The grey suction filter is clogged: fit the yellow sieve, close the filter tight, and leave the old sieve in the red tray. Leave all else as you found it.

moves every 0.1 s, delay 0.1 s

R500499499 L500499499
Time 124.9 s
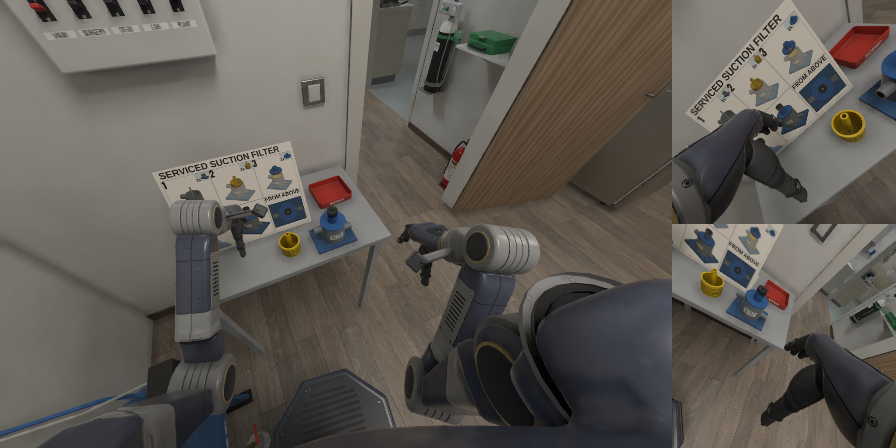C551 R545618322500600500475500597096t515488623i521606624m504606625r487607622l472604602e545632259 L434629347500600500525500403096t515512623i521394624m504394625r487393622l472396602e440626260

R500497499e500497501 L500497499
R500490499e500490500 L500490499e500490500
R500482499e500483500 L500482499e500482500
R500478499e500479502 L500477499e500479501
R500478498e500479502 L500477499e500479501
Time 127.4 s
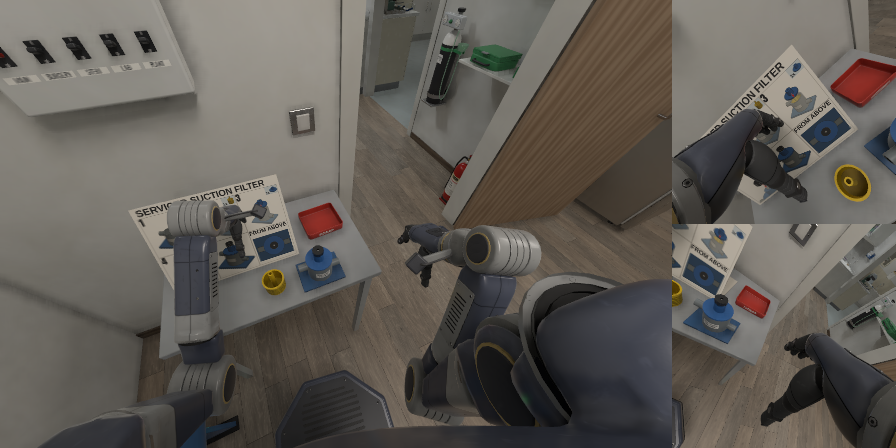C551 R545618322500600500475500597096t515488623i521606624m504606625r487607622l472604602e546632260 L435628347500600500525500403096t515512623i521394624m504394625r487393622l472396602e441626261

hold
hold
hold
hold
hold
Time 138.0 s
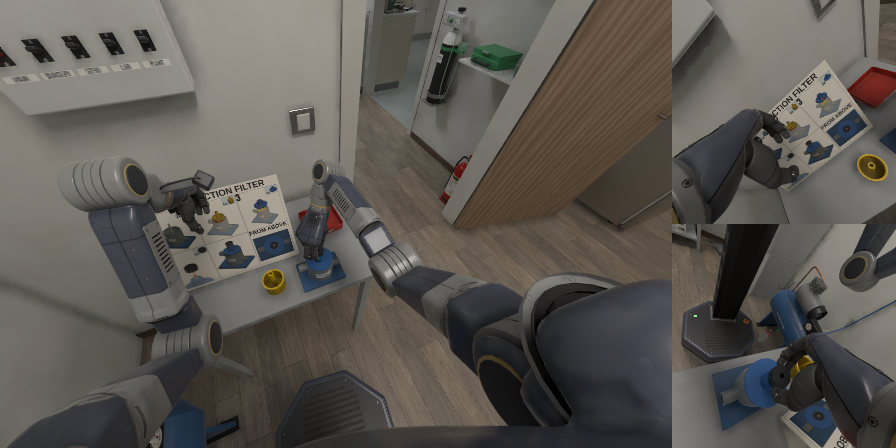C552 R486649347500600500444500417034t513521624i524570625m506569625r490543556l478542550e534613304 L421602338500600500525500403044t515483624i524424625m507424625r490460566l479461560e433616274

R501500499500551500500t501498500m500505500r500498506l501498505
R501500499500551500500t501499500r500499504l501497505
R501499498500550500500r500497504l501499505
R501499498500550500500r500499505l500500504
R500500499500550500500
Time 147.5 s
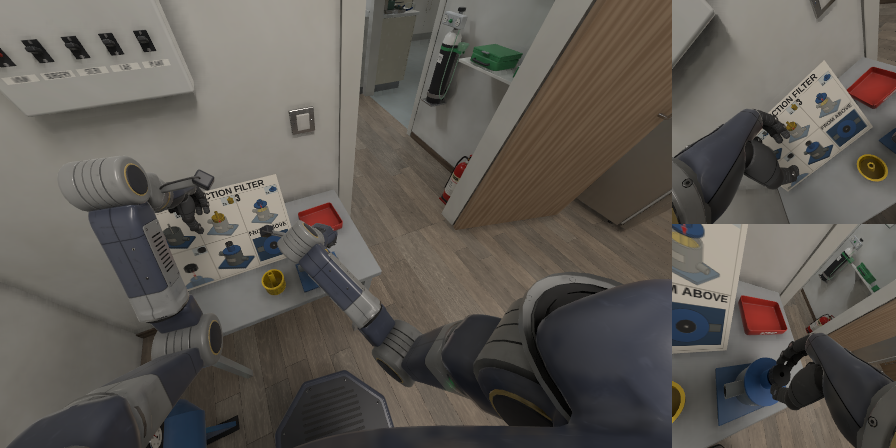C551 R486649347501600499511500599028t516525624i524568625m506567625r490540561l479540555e537630271 L421602338500600500525500403044t515483624i524424625m507424625r490460566l479461560e433616275

R499500498500450501500r500501497l500500498
R500500498500450501500
R500500497500449500500i498491498r500501498l500501498
R500500497500449500500
R500500498499449501500
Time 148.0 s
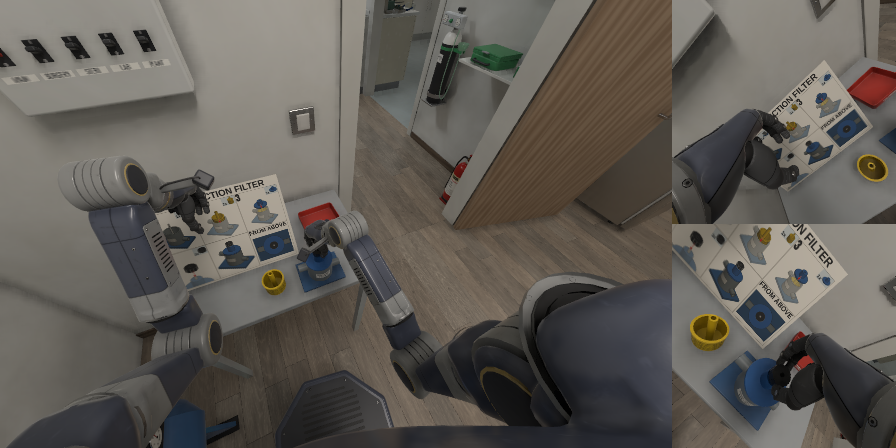C552 R486649347501600501424500566028t514525624i524568625m506567625r490541557l479540552e541630272 L421602338500600500525500403044t515483624i524424625m507424625r490460566l479461560e433616275

R500500498499449501500t502515496r499501499l500501499
R500500498499449500500
R500500498499449500500
R501500498499449500500r500502499
R501500497500449500500
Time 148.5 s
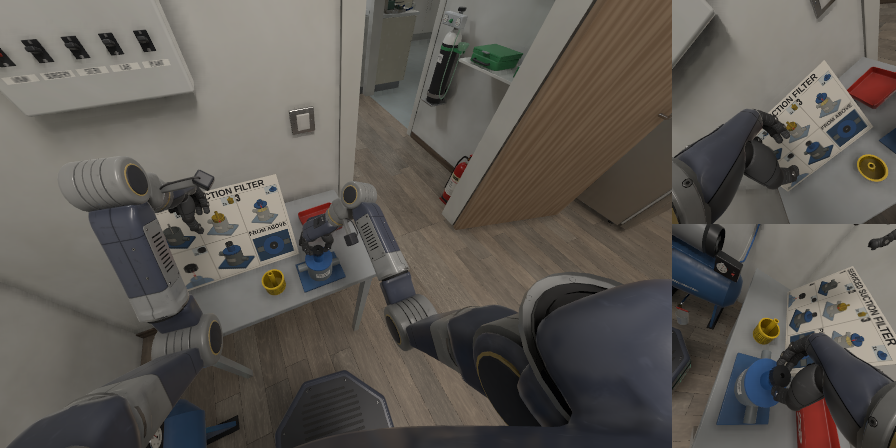C552 R486649347500600500407500464028t514524624i523567625m506566625r490542556l478542551e538621294 L421602338500600500525500403044t515483624i524424625m507424625r490460566l479461560e433616274

R501501497500450500500
R501500498500450500500
R501500498500453500500
R501500498500471500500
hold
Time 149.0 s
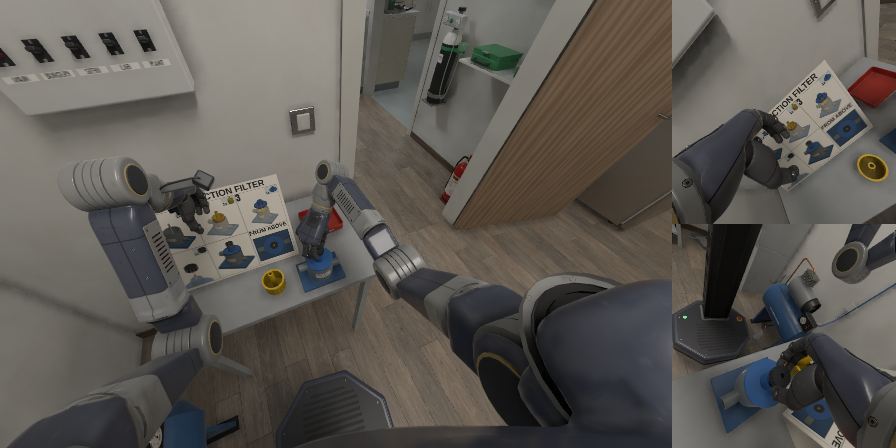C552 R486649347500600500462500408028t514523624i523567625m506566625r490543556l478542551e532606310 L421602338500600500525500403044t515483624i524424625m507424625r490460566l479461560e433616274

hold
hold
R501500499t501509498i500496499m500497499
R501500499500500500500t501500500i500499500m500499500
Rt500498500i500502500m500501500
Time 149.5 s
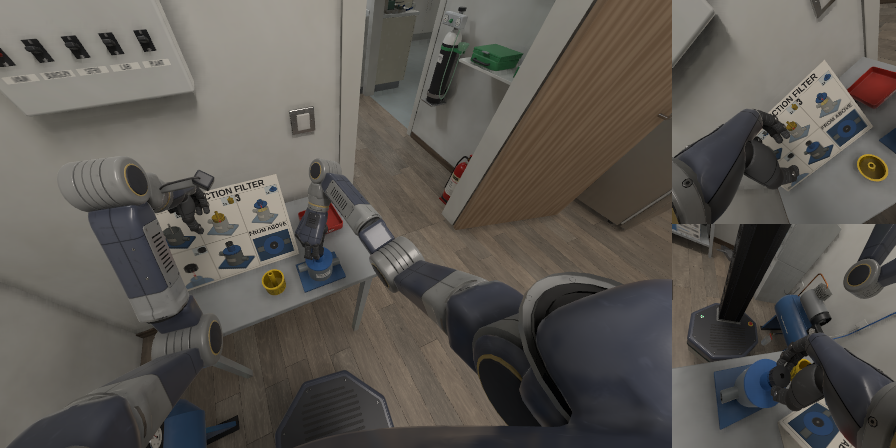C552 R486649347500600500465500406029t515522624i523567625m505566625r490543556l478542551e532606311 L421602338500600500525500403044t515483624i524424625m507424625r490460566l479461560e433616275

R501500499500504500500t500498500i500503500m500503500
R501500499501523500500t500497500i500504500m500504500
R501500499501541500500t500496500i500505500m500507500r500499502l500499501
R502499499500549500500i500504500r500496504l501497503
R502499499500551500500t501500500i500503500m501504500r500499505l501498505
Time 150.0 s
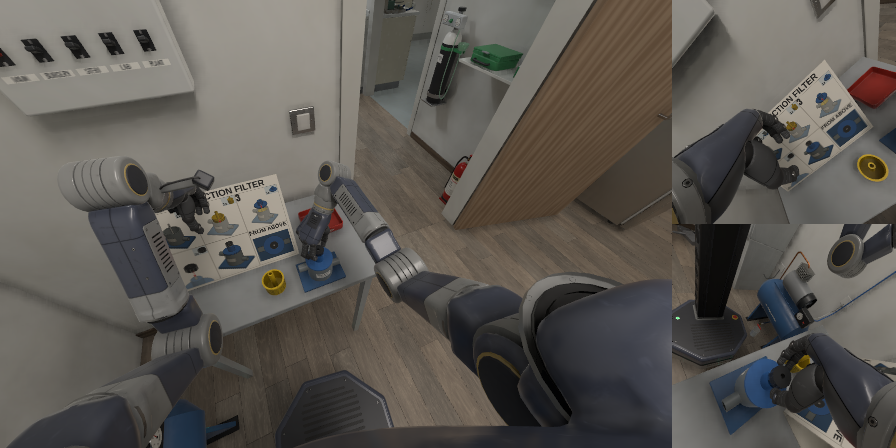C552 R486649347500600500430500429039t514518624i523573625m505572625r490543557l478541551e537616301 L421602338500600500525500403044t515483624i524424625m507424625r490460566l479461560e433616274

R501499499500551500500r500499503
R500499499500550500500r500501504l500500502
R499500499500550500500l500500502
R500500499500550500500r500500503
R500500499501550500500l500500502
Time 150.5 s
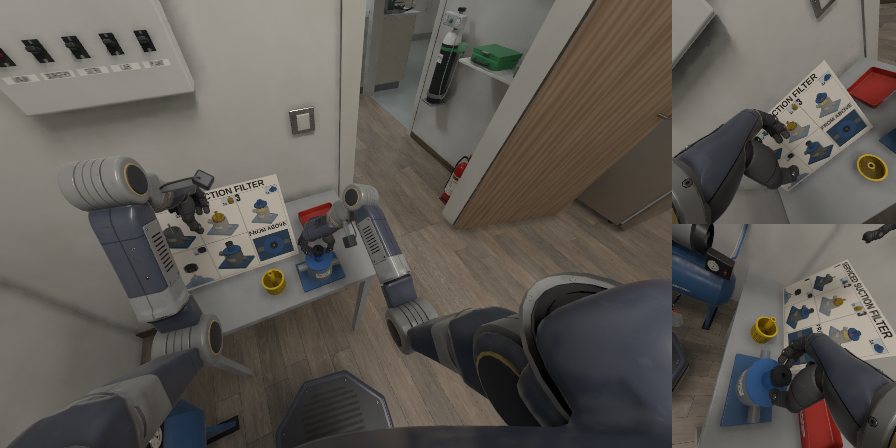C551 R486649347500600500404500529041t515519624i523575625m506575625r490541564l478539557e541628279 L421602338500600500525500403044t515483624i524424625m507424625r490460566l479461560e433616275

R500500499501551500500r500500502
R500500498500550500500r500499501l501500502
R499500499500550499500r500499501
R499500500500550499500r500499501
R499500499500550500500
